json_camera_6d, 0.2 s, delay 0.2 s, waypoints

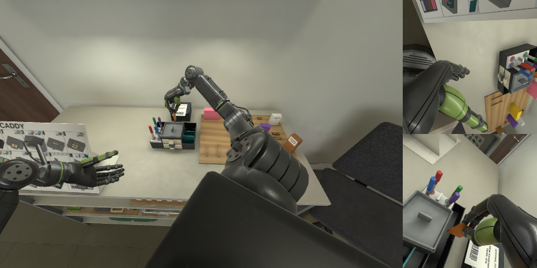R -145 -122 752, -5 70 71, -100 -9 2, 0, tips 15 40 124, 25 53 125, 6 54 125, -10 42 56, -22 42 51. L -299 97 508, 83 -25 50, 28 -59 -76, 96, tips 15 12 123, 21 -106 124, 4 -106 125, -13 -107 122, -28 -104 102. Base. Head -58 47. Camera 621, 0 -68 -73
{"right": {"position": [-0.145, -0.122, 0.752], "rotation": [-0.074, 0.706, -0.704, -0.996, -0.087, 0.017], "gripper": 0.000, "thumb": [0.015, 0.040, 0.124], "index": [0.025, 0.053, 0.125], "middle": [0.006, 0.054, 0.125], "ring": [-0.010, 0.042, 0.056], "little": [-0.022, 0.042, 0.051]}, "left": {"position": [-0.299, 0.097, 0.508], "rotation": [-0.479, -0.769, 0.424, 0.277, -0.590, -0.758], "gripper": 0.096, "thumb": [0.015, 0.012, 0.123], "index": [0.021, -0.106, 0.124], "middle": [0.004, -0.106, 0.125], "ring": [-0.013, -0.107, 0.122], "little": [-0.028, -0.104, 0.102]}, "base": [0.000, 0.000, 0.000], "head": [-1.012, 0.821]}

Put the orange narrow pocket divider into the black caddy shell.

{"right": {"position": [-0.146, -0.111, 0.763], "rotation": [-0.071, 0.694, -0.717, -0.996, -0.083, 0.018], "gripper": 0.000, "thumb": [0.017, 0.061, 0.115], "index": [0.022, 0.043, 0.122], "middle": [0.005, 0.045, 0.120], "ring": [-0.010, 0.041, 0.058], "little": [-0.021, 0.041, 0.052]}, "left": {"position": [-0.297, 0.097, 0.508], "rotation": [-0.478, -0.770, 0.423, 0.278, -0.589, -0.759], "gripper": 0.096, "thumb": [0.015, 0.012, 0.123], "index": [0.021, -0.106, 0.124], "middle": [0.004, -0.106, 0.125], "ring": [-0.013, -0.107, 0.122], "little": [-0.028, -0.104, 0.102]}, "base": [0.000, 0.000, 0.000], "head": [-1.004, 0.821]}
